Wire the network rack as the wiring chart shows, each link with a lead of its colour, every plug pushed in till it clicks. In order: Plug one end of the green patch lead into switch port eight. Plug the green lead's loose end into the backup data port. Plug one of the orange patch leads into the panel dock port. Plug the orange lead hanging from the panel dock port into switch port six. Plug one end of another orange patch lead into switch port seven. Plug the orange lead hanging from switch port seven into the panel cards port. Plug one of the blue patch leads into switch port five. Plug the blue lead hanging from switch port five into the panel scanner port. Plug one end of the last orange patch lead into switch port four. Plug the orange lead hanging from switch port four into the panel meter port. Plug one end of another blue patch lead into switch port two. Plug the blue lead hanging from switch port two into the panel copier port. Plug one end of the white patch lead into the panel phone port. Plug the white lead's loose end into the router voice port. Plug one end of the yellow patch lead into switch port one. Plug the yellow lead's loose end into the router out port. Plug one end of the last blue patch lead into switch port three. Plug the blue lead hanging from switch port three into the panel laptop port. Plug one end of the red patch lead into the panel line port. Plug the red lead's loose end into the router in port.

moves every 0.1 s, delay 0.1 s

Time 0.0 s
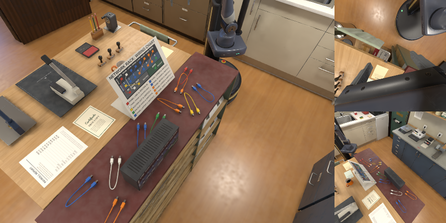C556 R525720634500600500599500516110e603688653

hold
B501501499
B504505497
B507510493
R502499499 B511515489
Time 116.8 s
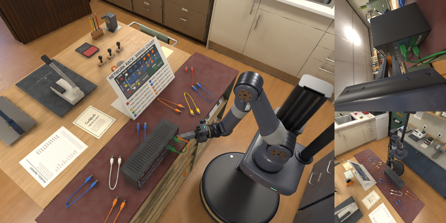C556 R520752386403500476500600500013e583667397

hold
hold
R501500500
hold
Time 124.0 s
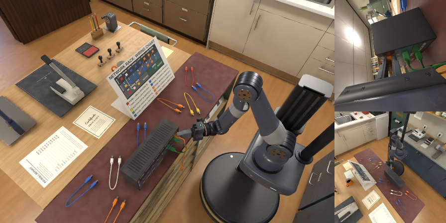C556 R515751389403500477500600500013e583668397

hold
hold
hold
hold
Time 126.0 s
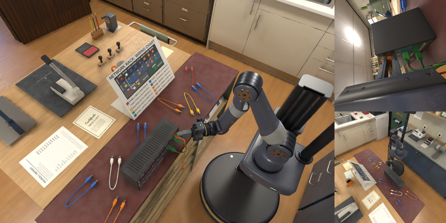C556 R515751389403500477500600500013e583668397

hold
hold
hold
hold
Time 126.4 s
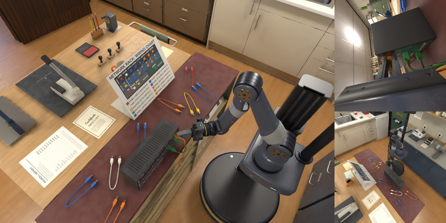C556 R515751389403500477500600500013e583668397

hold
hold
hold
hold
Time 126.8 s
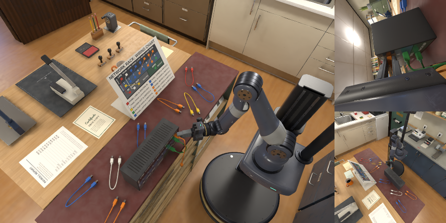C556 R515751389403500477500600500013e583668397

hold
hold
hold
hold
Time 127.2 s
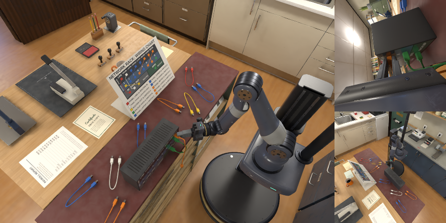C556 R515751389403500477500600500013e583668397

hold
hold
hold
hold
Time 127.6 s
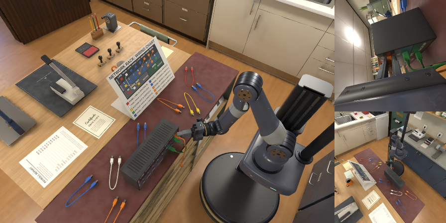C556 R515751389403500477500600500013e583668397

hold
hold
hold
hold
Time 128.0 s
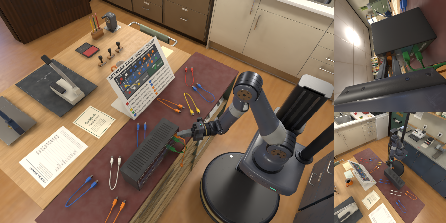C556 R515751389403500477500600500013e583668397

hold
hold
R501499499500500500500
hold
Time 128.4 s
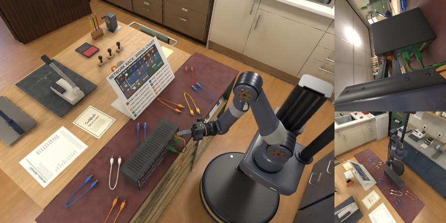C556 R515751389403500477500600500013e583668397

hold
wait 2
R501500499500500500515
hold
hold
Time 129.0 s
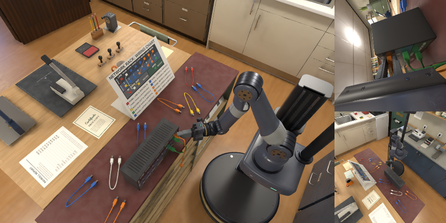C556 R516751389403500477500600500021e583668397

hold
R500499500
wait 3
R502500499
R504500499500499500500
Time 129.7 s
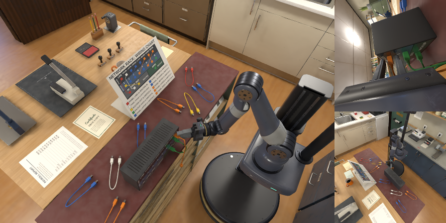C556 R516751389403500477500600500028e583667397

R507500500
R509500501500500500504
R512500500
R515500499
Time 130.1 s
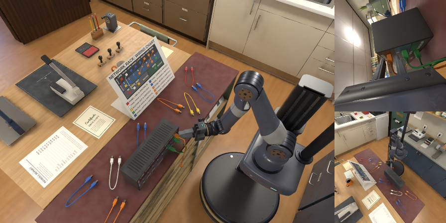C556 R518752389403501477501600500030e584667398

R519499496
R521498493501500500504
R519500491503499499500
R516504490505498498503
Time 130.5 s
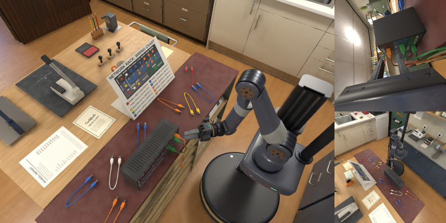C556 R526751387403501477501600501036e585666399

R512508490508497496500
R509510491512496495500
R507511491514495494500
R505512492515495494500
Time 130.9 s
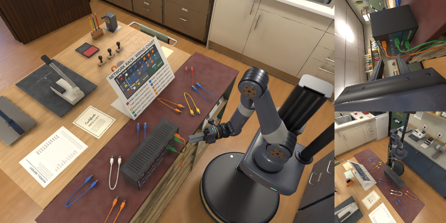C556 R531754383404509474506599513039e588665399

R505513492515494494500
R505513492516493494504
R505512492516493494500
R505511491515493494500
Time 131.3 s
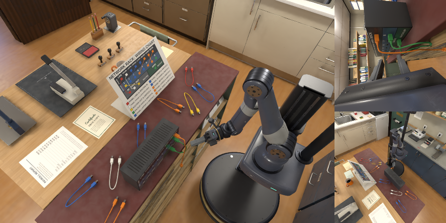C556 R534760380408524469512593536039e591662396

R506512491515493495500
R506512492515492496504
R505512493515492495497
R505511494515491495500
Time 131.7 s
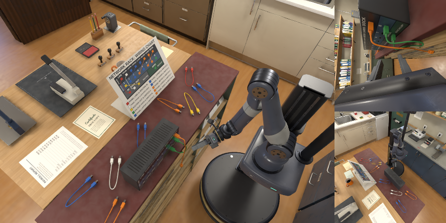C556 R536765377414537466513581557043e594659393

R505510493515491496500
R505511494515491496507
R505511494514490496500
R505510494514490497500
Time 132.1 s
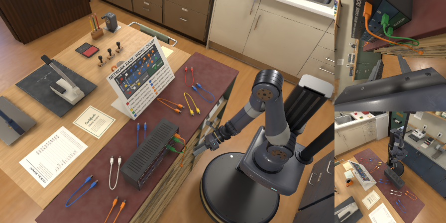C556 R538770374421551465509565575040e596657389

R506509494514490497500
R506509494514490497500
R505509494514490497500
R505509494514489497500
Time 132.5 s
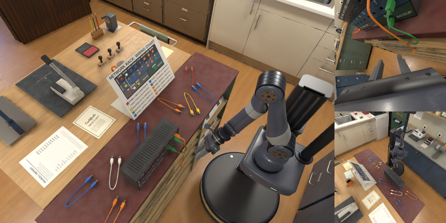C556 R540774372429561466499548588040e597655386

R505509494513489497500
R505509495513489497500
R505509495513489497500
R504508495513489497500
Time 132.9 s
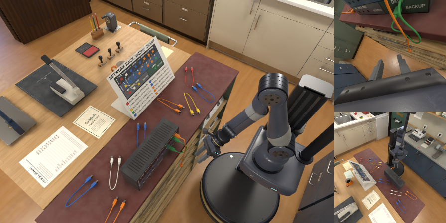C556 R542778369437571468485529594040e598654382

R504509494513488497500
R505509495513488498500
R504510496512488498500
R504510496512488497500
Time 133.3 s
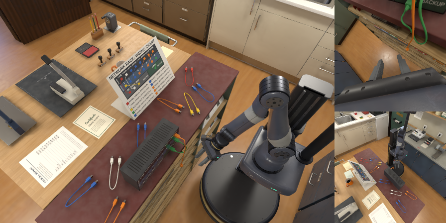C556 R544782367445579472469512594040e598654378

R503509497512489497500
R501506498510491498500
R500505498507493499500
R501503499505496500500
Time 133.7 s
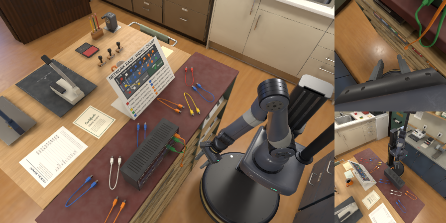C556 R545786366452585478454497589040e596655376

R501501500502498500500
hold
R500500500
hold
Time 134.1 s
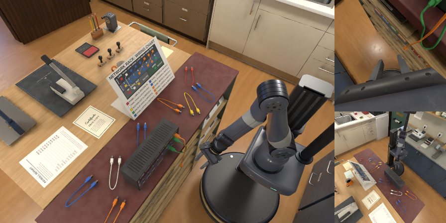C556 R545787365453586480450494587040e596655375

hold
hold
R500503501502498499500
R500509502507494497500
R500517503513489496500
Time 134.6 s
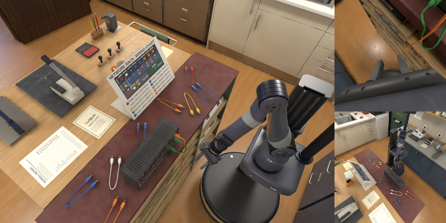C556 R545787366454586480449493586040e595655375

R499524504519483494500
R498530507525477492500
R495532510530471491500
R492532511534467490500
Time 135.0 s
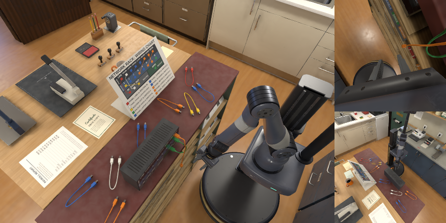C556 R545797368465594494429478567040e586660371

R488528511537465490500
R485523509537465490500
R482517506536466491500
R481512502534469492500
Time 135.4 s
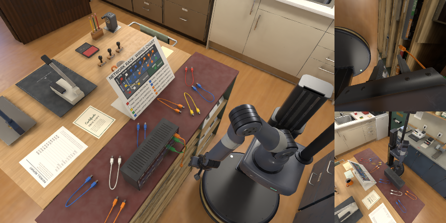C556 R540810372473592529405470507040e572673358

R481507498531472493500
R483503495527477494500
R487501494521483496500
R491500496513489498500
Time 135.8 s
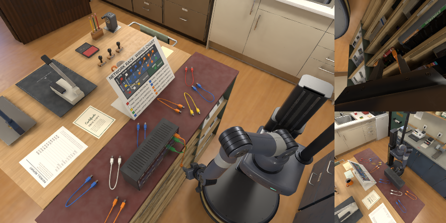C556 R532813372465575556410489457040e565686344

R496500498506495500500
hold
R501499500500500500500
hold
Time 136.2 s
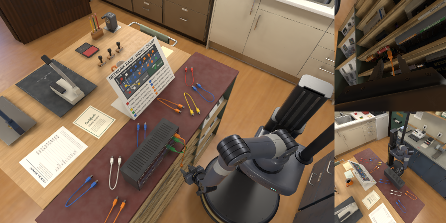C556 R529814370460568561415497447040e564690339

hold
R500501501500500500503
R499503503
R498504504500501500493
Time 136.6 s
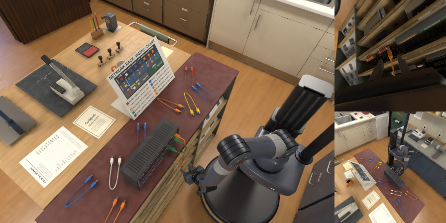C556 R529814370460568561415497448042e564690339

R498503504
R498503504
R498503504500501500500
R498503504
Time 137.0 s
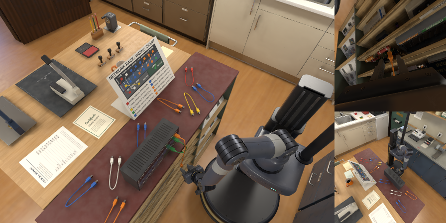C556 R528815372460568561414497448035e562692340

R498503504500501500500
R499503504
R499503504499501500503
R498504504
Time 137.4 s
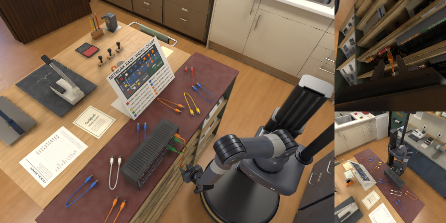C556 R527817374461568562414497449035e561693342

R498504504500501500495
R498503503
R498503504
R498503504
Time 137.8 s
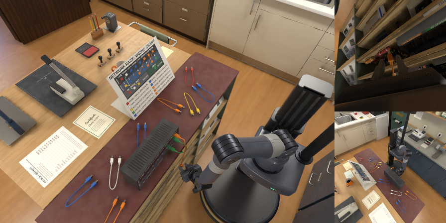C556 R526818375462569562413497451033e560695343

R498504504
R499504504
R499503504
R498503504
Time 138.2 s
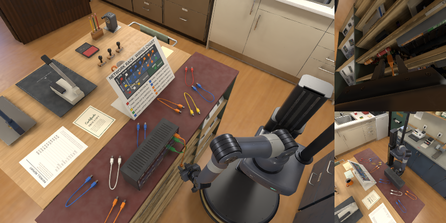C556 R525820377462569562413497451033e558696344

R499503503
R500502502
hold
hold
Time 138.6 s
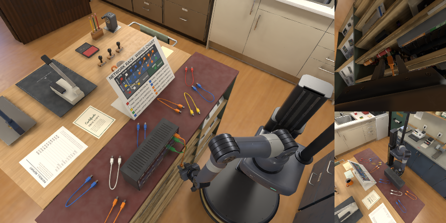C556 R525822378462569562413497451033e557698345

R500499500500500501467
hold
R501500500500500500500
hold
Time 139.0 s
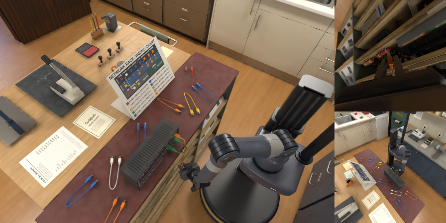C556 R525822378462568562413496451017e557698345

hold
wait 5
R500499501
hold
hold
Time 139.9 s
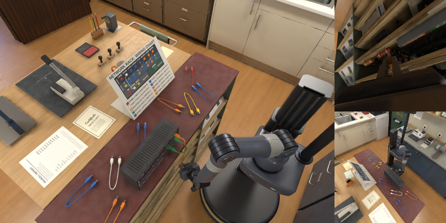C556 R525822378462568562413497451013e557698345

hold
R502498500
R503495499
R505491497
R507487495
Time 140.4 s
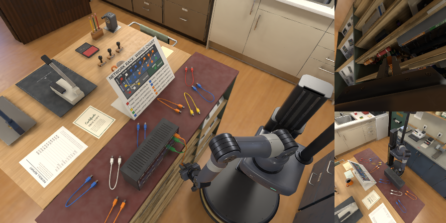C556 R525820378462568562413497451013e558697345

R509484494500501501500
R510482494501501502500
R509481494502502504500
R507480493502504507500
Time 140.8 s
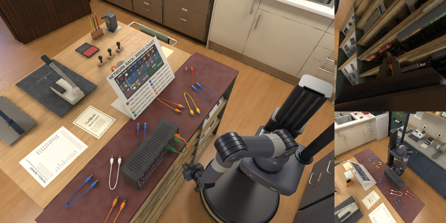C556 R529813375461567563413495451013e562691343

R506480492502506510500
R504479492503507512500
R504479492504506513500
R504478492503506514500
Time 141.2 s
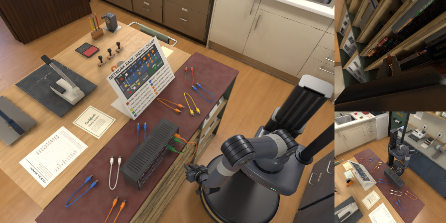C556 R531804372457558569410483459013e567687338

R503478492503506514500
R502478492503507514500
R502479491502506515500
R502479490502506516500
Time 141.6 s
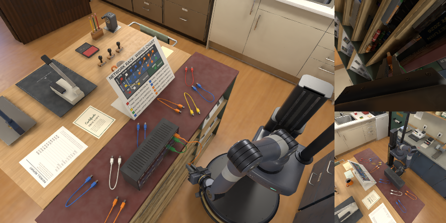C556 R532795368453546575412466466013e571685332

R503478490502506516500
R503478490502506516500
R503479492501505516500
R501480493500505516500
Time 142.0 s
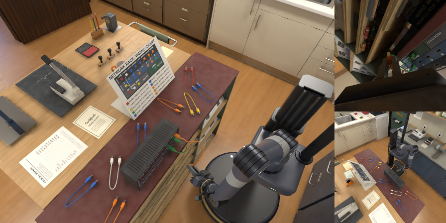C556 R533786363450533580420446472013e576684327

R498481494500506516500
R496482496499507515500
R494483498499507515500
R493484499499507515500
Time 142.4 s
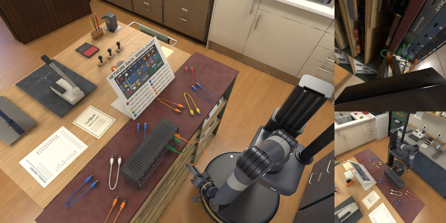C556 R532778361451522585433429480013e578683325

R493486500499507515500
R493485500498508515500
R493485500498508516500
R494485500498507516500
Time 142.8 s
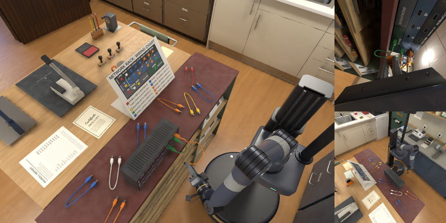C556 R529771361458514589449415489013e577684325

R494485500499507515500
R494484500499508515500
R493486500499508516500
R493488501499508516500
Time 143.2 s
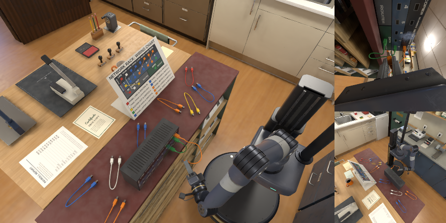C556 R526765360466507594470405496013e576684326

R493491503499508515500
R493493505499508514500
R492495507500508512500
R491498507500507510500
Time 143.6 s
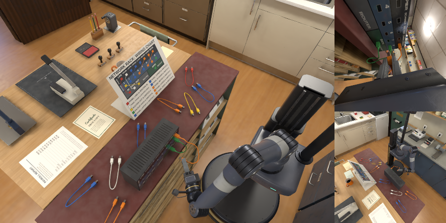C556 R523762361477502597491400500013e573687328

R490500508500505507500
R489500508500503504500
R489500509500501502500
R489501510
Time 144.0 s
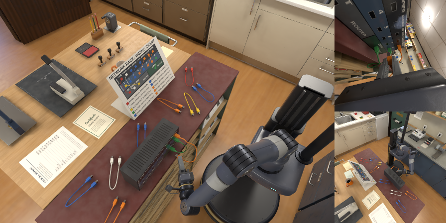C556 R518762365484500599500400500013e568691330

R488500510
R488500509
R489500508
R490500507
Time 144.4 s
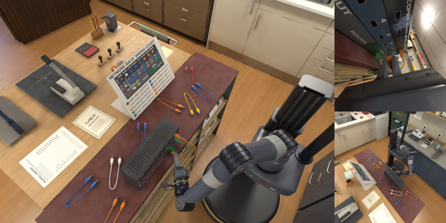C556 R513762368483500599500400500013e566692333

R493500506
R496501504
hold
hold
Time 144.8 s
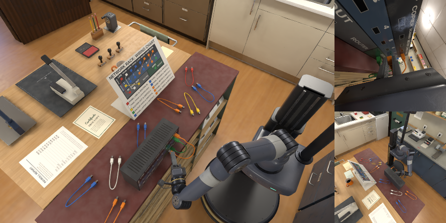C556 R510762371483500599500400500013e564694335

hold
R500499501
R499499502
R498500503
R497500503
R497500502
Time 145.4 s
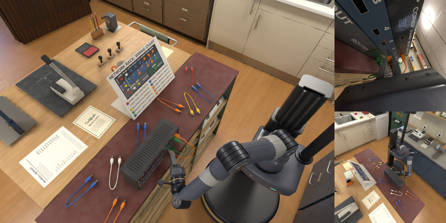C556 R509762371483500599500400500013e564694335

R498499502
R498499502
hold
R499500502
